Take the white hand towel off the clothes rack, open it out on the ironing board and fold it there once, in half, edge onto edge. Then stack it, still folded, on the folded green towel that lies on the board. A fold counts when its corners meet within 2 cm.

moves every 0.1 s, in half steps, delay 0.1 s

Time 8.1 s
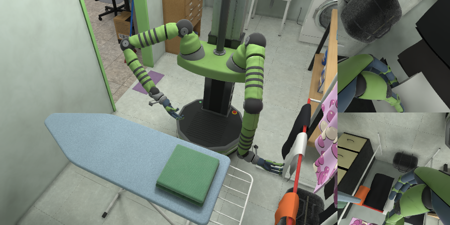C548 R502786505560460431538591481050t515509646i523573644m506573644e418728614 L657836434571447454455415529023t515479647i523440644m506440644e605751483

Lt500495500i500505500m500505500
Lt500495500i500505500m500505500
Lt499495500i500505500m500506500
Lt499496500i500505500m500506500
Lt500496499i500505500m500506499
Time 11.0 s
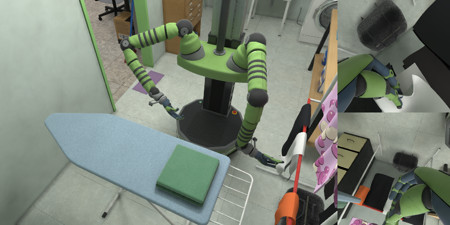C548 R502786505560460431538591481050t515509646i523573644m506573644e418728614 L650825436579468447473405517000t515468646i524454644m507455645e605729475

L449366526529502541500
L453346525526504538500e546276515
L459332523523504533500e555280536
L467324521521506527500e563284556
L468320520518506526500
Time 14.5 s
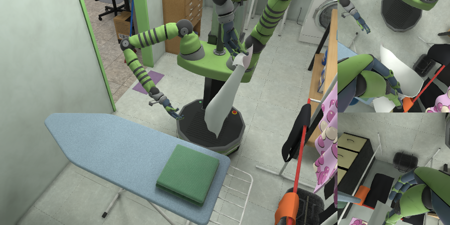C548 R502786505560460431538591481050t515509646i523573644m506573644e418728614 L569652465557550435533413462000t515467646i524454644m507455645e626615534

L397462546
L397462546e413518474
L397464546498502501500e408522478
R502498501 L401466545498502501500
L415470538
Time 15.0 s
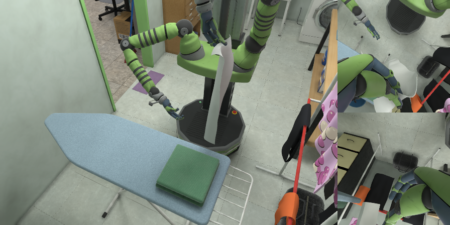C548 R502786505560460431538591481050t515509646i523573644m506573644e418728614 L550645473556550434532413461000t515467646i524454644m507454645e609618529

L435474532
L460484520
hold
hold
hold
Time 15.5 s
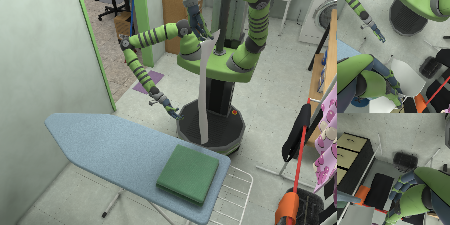C548 R502786505560460431538591481050t515509646i523573644m506573644e418728615 L536641479556550433532413462000t515467646i524454644m507454645e596621528

hold
hold
hold
L505498503
L507498502
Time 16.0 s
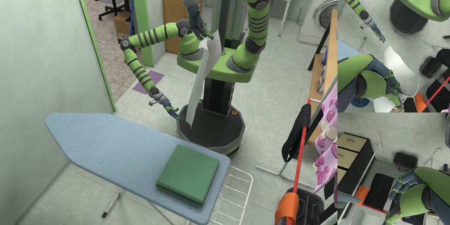C548 R502786505560460431538591481050t515509646i523573644m506573644e418728615 L536641479556550433532413462000t515467646i524454644m507454645e596621528

hold
hold
L504498501
hold
hold
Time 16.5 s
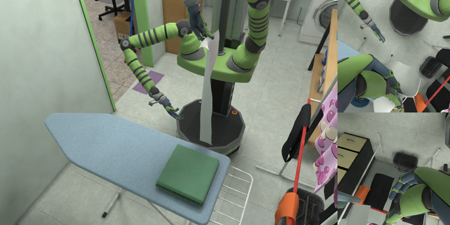C548 R502786505560460431538591481050t515509646i523573644m506573644e418728614 L536641479556550433532413462000t515467646i524454644m507454645e596621528

hold
hold
hold
hold
hold
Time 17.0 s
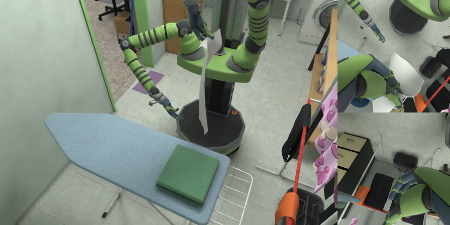C548 R502786505560460431538591481050t515509646i523573644m506573644e418728614 L536641479556550433532413462000t515467646i524454644m507454645e596621528

hold
hold
hold
hold
hold
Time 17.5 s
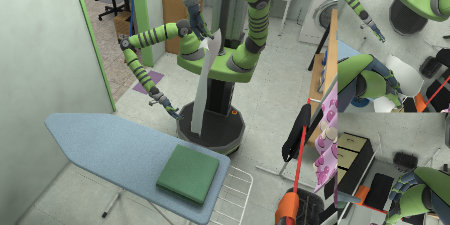C548 R502786505560460431538591481050t515509646i523573644m506573644e418728614 L536641479556550433532413462000t515467646i524454644m507454645e596621528

hold
hold
hold
hold
hold
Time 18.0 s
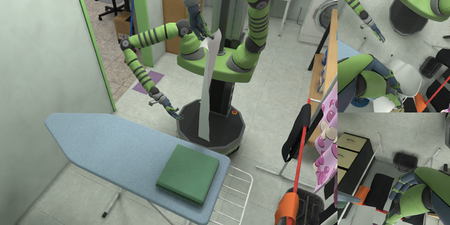C548 R502786505560460431538591481050t515509646i523573644m506573644e418728614 L536641479556550433532413462000t515467646i524454644m507454645e596621528

hold
hold
hold
hold
hold
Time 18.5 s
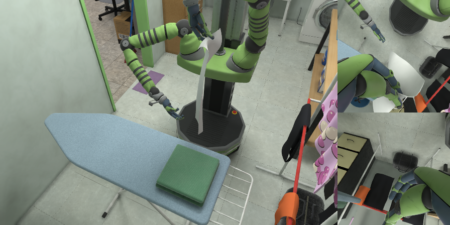C548 R502786505560460431538591481050t515509646i523573644m506573644e418728614 L536641479556550433532413462000t515467646i524454644m507454645e596621528

hold
hold
hold
hold
hold
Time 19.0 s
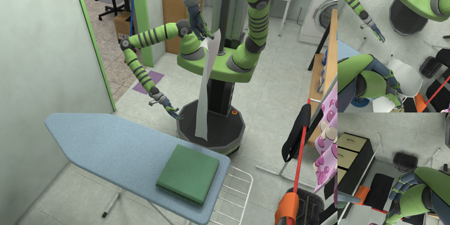C548 R502786505560460431538591481050t515509646i523573644m506573644e418728614 L536641479556550433532413462000t515467646i524454644m507454645e596621528

hold
hold
hold
hold
hold
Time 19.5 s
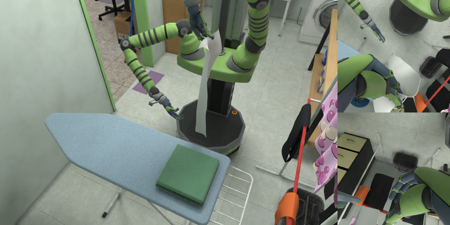C548 R502786505560460431538591481050t515509646i523573644m506573644e418728614 L536641479556550433532413462000t515467646i524454644m507454645e596621528

hold
hold
hold
hold
hold
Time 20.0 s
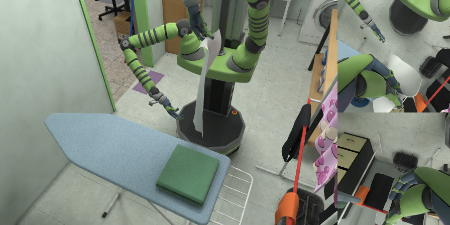C548 R502786505560460431538591481050t515509646i523573644m506573644e418728614 L536641479556550433532413462000t515467646i524454644m507454645e596621528

hold
hold
hold
hold
hold
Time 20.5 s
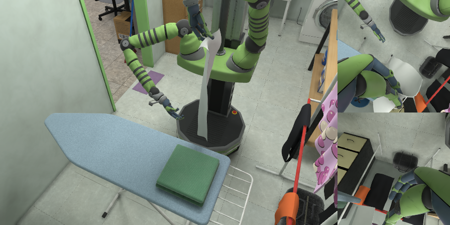C548 R502786505560460431538591481050t515509646i523573644m506573644e418728614 L536641479556550433532413462000t515467646i524454644m507454645e596621528

hold
hold
hold
hold
hold
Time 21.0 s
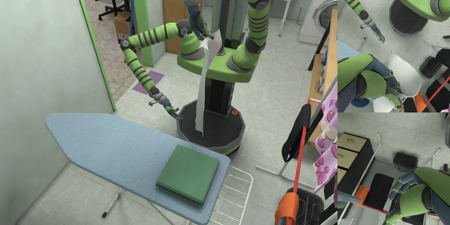C548 R502786505560460431538591481050t515509646i523573644m506573644e418728614 L536641479556550433532413462000t515467646i524454644m507454645e596621528

hold
hold
hold
hold
hold
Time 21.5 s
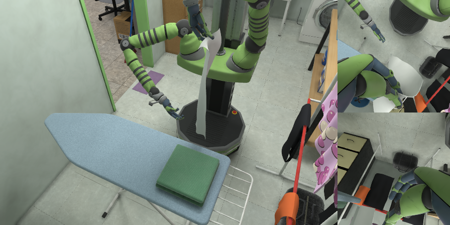C548 R502786505560460431538591481050t515509646i523573644m506573644e418728614 L536641479556550433532413462000t515467646i524454644m507454645e596621528

hold
hold
hold
hold
hold
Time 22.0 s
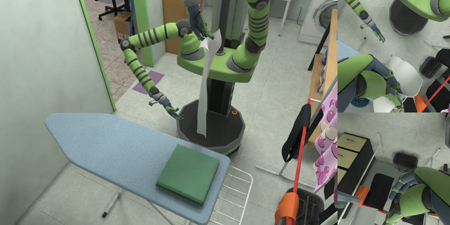C548 R502786505560460431538591481050t515509646i523573644m506573644e418728614 L536641479556550433532413462000t515467646i524454644m507454645e596621528

hold
hold
hold
hold
hold
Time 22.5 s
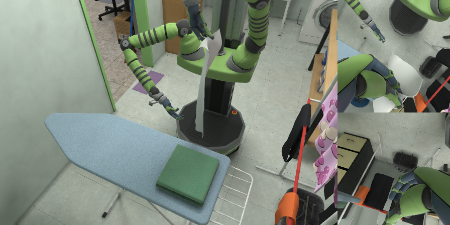C548 R502786505560460431538591481050t515509646i523573644m506573644e418728614 L536641479556550433532413462000t515467646i524454644m507454645e596621528

hold
hold
hold
hold
hold
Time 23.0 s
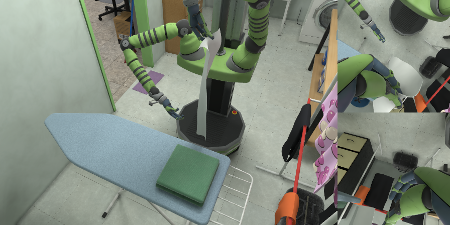C548 R502786505560460431538591481050t515509646i523573644m506573644e418728614 L536641479556550433532413462000t515467646i524454644m507454645e596621528

hold
hold
hold
hold
hold
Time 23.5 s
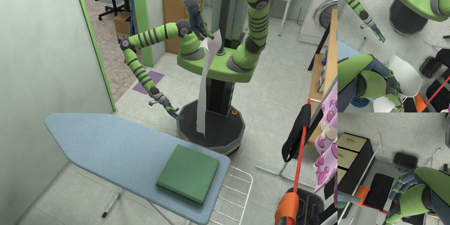C548 R502786505560460431538591481050t515509646i523573644m506573644e418728614 L536641479556550433532413462000t515467646i524454644m507454645e596621528

hold
hold
hold
hold
hold
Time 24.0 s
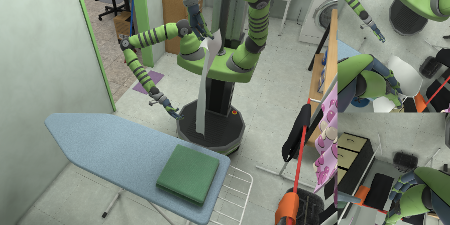C548 R502786505560460431538591481050t515509646i523573644m506573644e418728614 L536641479556550433532413462000t515467646i524454644m507454645e596621528

hold
hold
hold
hold
hold
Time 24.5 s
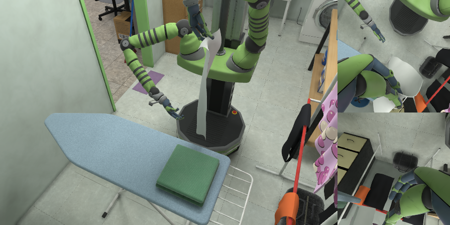C548 R502786505560460431538591481050t515509646i523573644m506573644e418728614 L536641479556550433532413462000t515467646i524454644m507454645e596621528

hold
hold
hold
hold
hold
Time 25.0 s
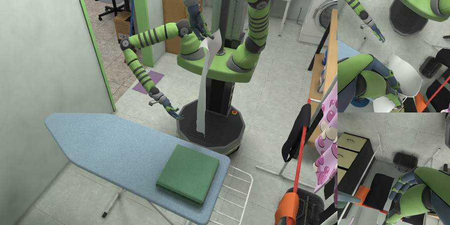C548 R502786505560460431538591481050t515509646i523573644m506573644e418728614 L536641479556550433532413462000t515467646i524454644m507454645e596621528

hold
hold
hold
hold
hold
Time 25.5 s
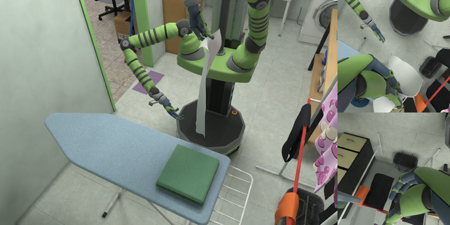C548 R502786505560460431538591481050t515509646i523573644m506573644e418728614 L536641479556550433532413462000t515467646i524454644m507454645e596621528

hold
hold
hold
hold
hold
